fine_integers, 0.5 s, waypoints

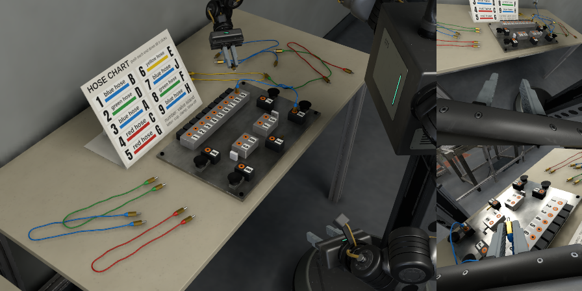R 533 -351 194, -19 84 -50, 98 22 0, 13. L 383 439 250, 30 -81 -50, -94 -34 0, 40. Base. Camera 666 1220 1232, -4 -74 -67, -100 4 1
53343,-35109,19432,-13775,-17174,-7942,1340,38276,43858,24953,18926,-13294,10973,4048,0,0,0

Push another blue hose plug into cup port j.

53288,-35326,19349,-13789,-17158,-7956,41,38440,43665,24961,18934,-13307,10961,4048,-6,0,1376
